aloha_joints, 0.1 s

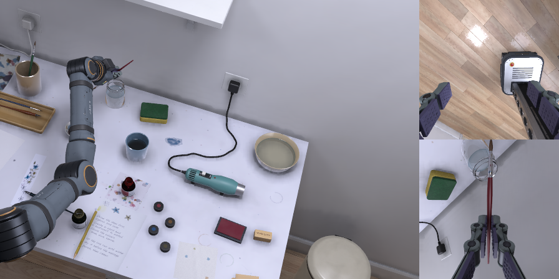R joints 43 46 61 5 -70 -109, 609 -708 964, 39 -65 -65, 90 13 42, 5. L joints 0 136 118 132 -70 21, 402 336 1049, 0 0 -100, 0 -100 0, 106. Torso joints 636. Camera -602 -135 2336, 48 -41 -78, -49 -86 15
[-0.008, 2.365, 2.062, 2.299, -1.220, 0.359, 1.00, 0.747, 0.795, 1.064, 0.080, -1.217, -1.910, 0.05, 0.636]

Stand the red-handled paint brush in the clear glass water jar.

[-0.009, 2.366, 2.061, 2.300, -1.219, 0.358, 1.00, 0.757, 0.801, 0.949, 0.030, -0.951, -2.044, 0.00, 0.636]
